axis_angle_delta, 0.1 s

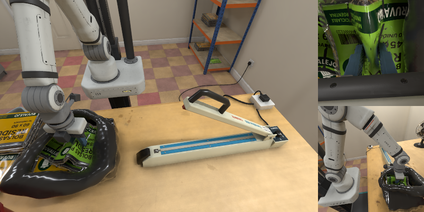R 505 -49 117, 0 0 -100, 20 98 0, 24. Camera 813 194 605, -66 11 -74, 15 99 0

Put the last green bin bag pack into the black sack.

position: 0.0 -0.1 -0.3; rotation: 0.97 -0.26 -0.01 0.1; gripper: 4.1
